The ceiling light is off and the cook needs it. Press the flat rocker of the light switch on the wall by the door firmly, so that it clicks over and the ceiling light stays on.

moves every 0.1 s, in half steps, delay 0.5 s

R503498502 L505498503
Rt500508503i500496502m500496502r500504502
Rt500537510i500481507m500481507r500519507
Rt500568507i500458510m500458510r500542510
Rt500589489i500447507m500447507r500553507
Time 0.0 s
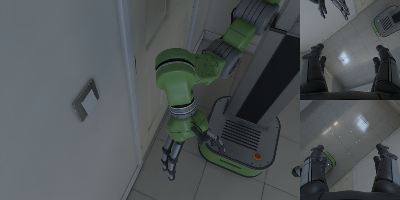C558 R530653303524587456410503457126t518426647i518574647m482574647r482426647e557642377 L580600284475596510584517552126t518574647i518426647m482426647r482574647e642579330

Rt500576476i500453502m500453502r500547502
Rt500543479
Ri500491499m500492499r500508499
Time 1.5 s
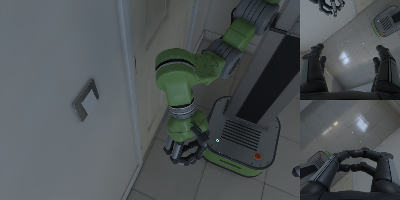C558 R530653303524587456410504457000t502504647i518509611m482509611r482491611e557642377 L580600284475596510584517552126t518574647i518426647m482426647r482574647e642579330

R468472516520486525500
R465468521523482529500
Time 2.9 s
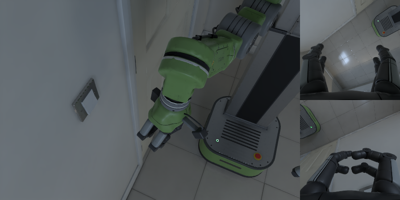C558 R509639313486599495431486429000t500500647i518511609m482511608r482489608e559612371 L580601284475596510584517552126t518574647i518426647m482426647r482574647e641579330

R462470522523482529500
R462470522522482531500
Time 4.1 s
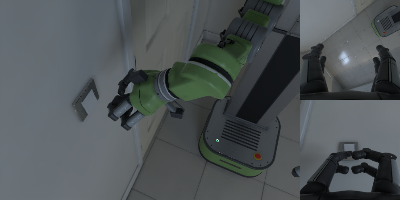C558 R482620325429568519471496404000t500500647i518511609m482511608r482489608e564615370 L580601284475596510584517552126t518574647i518426647m482426647r482574647e641579330

hold
hold
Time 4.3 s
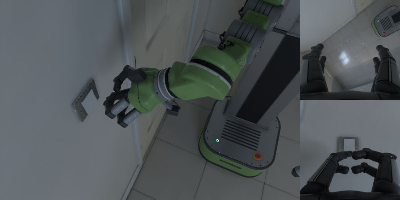C558 R479619326424563519474499403000t500500647i518511609m482511608r482489608e564617370 L580601284475596510584517552126t518574647i518426647m482426647r482574647e642579330

R505496503
hold
hold
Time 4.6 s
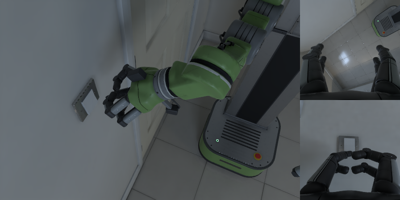C558 R479619327424562519474499403000t500500647i518511609m482511608r482489608e564617370 L580601284475596510584517552126t518574647i518426647m482426647r482574647e641579330

R505498503
hold
R500508504
R490528506
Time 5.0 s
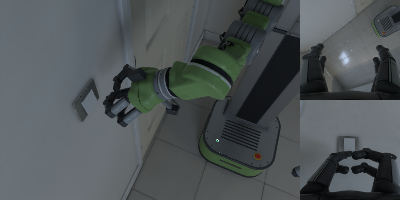C558 R480619327424562519474499403000t500500647i518511609m482511608r482489608e565617370 L580601284475596510584517552126t518574647i518426647m482426647r482574647e641579330

R482546508
R473556510
R470554513
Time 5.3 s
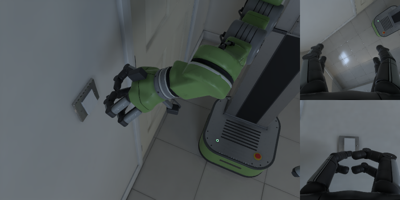C558 R480619327424562519474499403000t500500647i518511609m482511608r482489608e565618371 L580601284475596510584517552126t518574647i518426647m482426647r482574647e641579330

R468540516
R472520516
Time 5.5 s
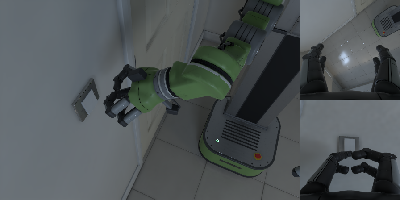C558 R479621327424562519474498403000t500500647i518511609m482511608r482489608e564619371 L580601284475596510584517552126t518574647i518426647m482426647r482574647e641579330

R478504515
R485498510
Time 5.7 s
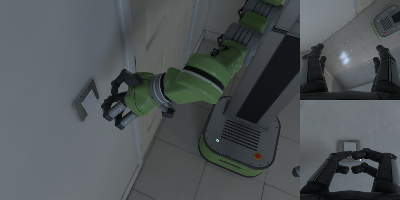C558 R477626328424562519474499403000t500500647i518511609m482511608r482489608e564621372 L580601284475596510584517552126t518574647i518426647m482426647r482574647e642579330

R488496509
R492496507t500499500
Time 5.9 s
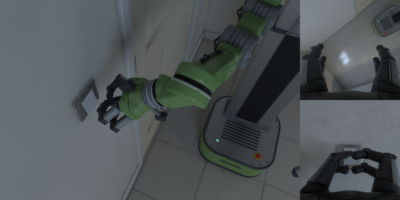C558 R473631329424562520474499403000t500500647i518511609m482511608r482489608e563624373 L580601284475596510584517552126t518574647i518426647m482426647r482574647e642579330

hold
hold
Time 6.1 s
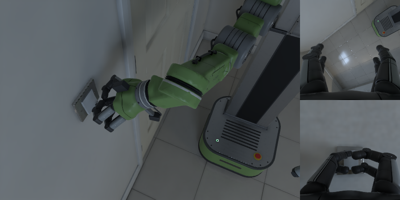C558 R470633331424562520474499403000t500500647i518511609m482511608r482489608e561625374 L579601284475596510584517552126t518574647i518426647m482426647r482574647e642579330

Rt498497501 L500498504
hold
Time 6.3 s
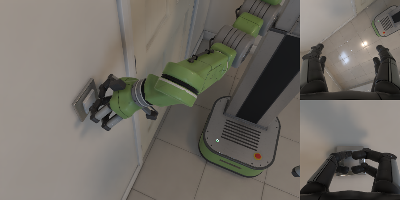C558 R468633331424562519474499403000t500501647i518511609m482511608r482489608e560625374 L580601284475596510584517552126t518574647i518426647m482426647r482574647e642579330

R503498502
R519498495t498496501
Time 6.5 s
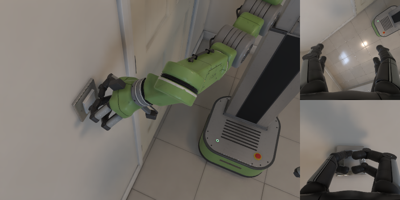C558 R468633331424562519474499403000t501502646i518511609m482511608r482489608e560625374 L580601284474596510584517552126t518574647i518426647m482426647r482574647e642579330

R539498488500498500500t498496501
R558496482499496497500t500499500
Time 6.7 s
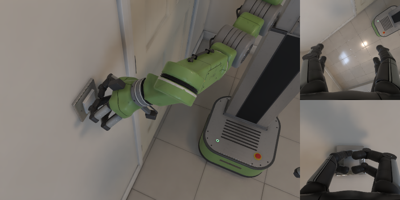C558 R468633331424562519474499403000t501502646i518511609m482511608r482489608e560625374 L580601284475596510584517552126t518574647i518426647m482426647r482574647e642579330

R576492483498494495500 L507498504
R593488486499494493500t501503499 L508498502
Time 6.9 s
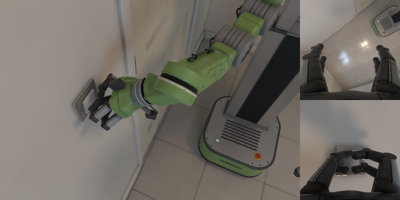C558 R468633331424562519474499403000t501502646i518511609m482511608r482489608e560625374 L580600284475596510584517552126t518574647i518426647m482426647r482574647e642579330

R593488491499494493500t501501500
R576488492499494493500
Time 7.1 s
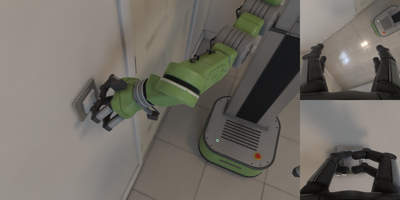C558 R470633330424562519474498403000t500499647i518511609m482511608r482489608e560625374 L579600284475596510584517552126t518574647i518426647m482426647r482574647e642579330

R549490495
R523494499 L501500503
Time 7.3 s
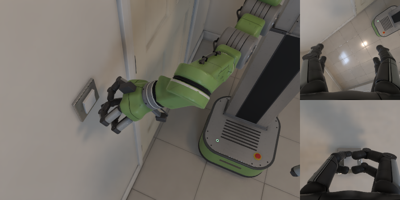C558 R478633328425564517477498403000t499499647i518511609m482511608r482489608e565627374 L579600284475596510584516552126t518574647i518426647m482426647r482574647e642579330

hold
R502500501
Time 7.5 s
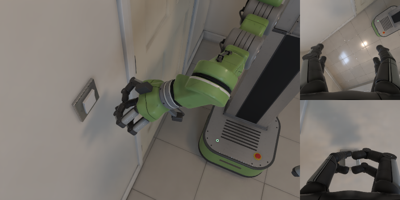C558 R486632327425565515479498402000t500500647i518511609m482511608r482489608e568628374 L580600284475596510584516552126t518574647i518426647m482426647r482574647e642579330

hold
Rt501497501i500501504m500501504r500499504
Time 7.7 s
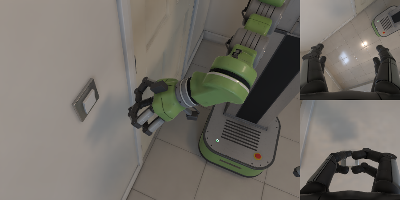C558 R493631326426566513481498402000t500500647i518511609m482511608r482489608e571628375 L580600284475596510584517552126t518574647i518426647m482426647r482574647e642579330

Rt505479506i500510521m500510521r500490521
Rt510455507i500533537m500533537r500467537
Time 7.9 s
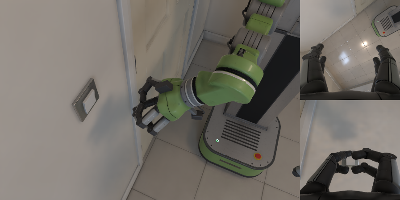C558 R494630326427567513481499402000t500500647i518511609m482511608r482489608e573628375 L580601284475596510584517552126t518574647i518426647m482426647r482574647e641579330

Rt514439500i500549532m500549533r500451533
Rt510451494i500551515m500551515r500449515
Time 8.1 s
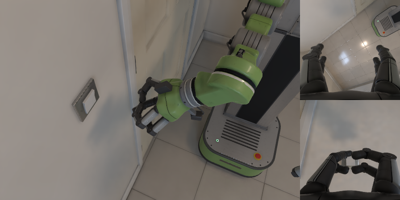C558 R494631326427567514481499402000t500500647i518511609m482511608r482489608e573628375 L579601284475596510584517552126t518574647i518426647m482426647r482574647e641579330

Rt507471493r500468502
Rt504488495i500515498m500515498r500485498
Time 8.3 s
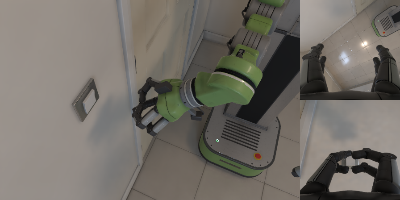C558 R494631326427567514481499402000t501497648i518512611m482512611r482488611e573628375 L580601284475596510584517552126t518574647i518426647m482426647r482574647e641579330

hold
hold
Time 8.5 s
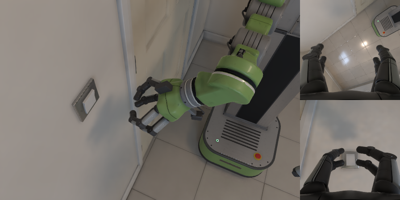C558 R494631326427567514481499402049t508467655i518531640m482531640r482469640e573628375 L580601284475596510584517552126t518574647i518426647m482426647r482574647e641579330

hold
hold
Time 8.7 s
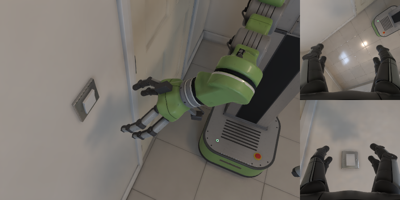C558 R494631326427567514481499402116t515433650i518565648m482565648r482435648e573628375 L580601284475596510584517552126t518574647i518426647m482426647r482574647e641579330

hold
hold
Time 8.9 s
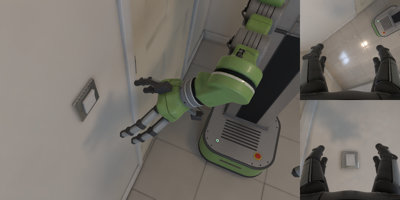C558 R494631326427567514481499402126t518427647i518573647m482573647r482427647e573628375 L580601284475596510584517552126t518574647i518426647m482426647r482574647e641579330

hold
hold
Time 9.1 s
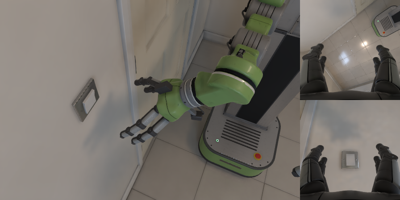C558 R494631326427567514481499402126t518426646i518573647m482574646r482426647e573628375 L580601284475596510584517552126t518574647i518426647m482426647r482574647e641579330

hold
hold
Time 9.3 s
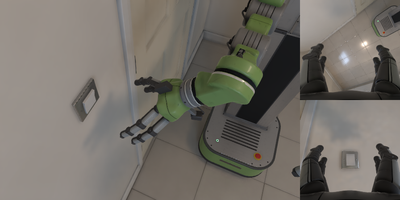C558 R494631326427567514481499402126t518426646i518573647m482574646r482426647e573628375 L580601284475596510584517552126t518574647i518426647m482426647r482574647e641579330

hold
hold
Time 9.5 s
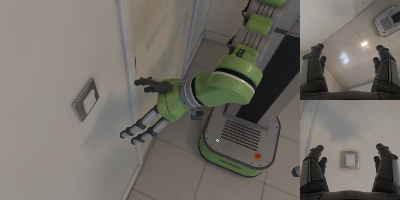C558 R494631326427567514481499402126t518426646i518573647m482574646r482426647e573628375 L580601284475596510584517552126t518574647i518426647m482426647r482574647e641579330

hold
hold
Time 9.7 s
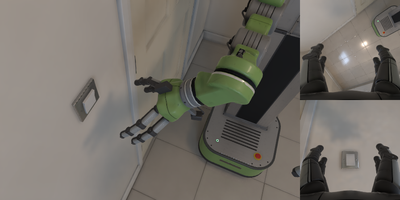C558 R494631326427567514481499402126t518426646i518573647m482574646r482426647e573628375 L580601284475596510584517552126t518574647i518426647m482426647r482574647e641579330

done
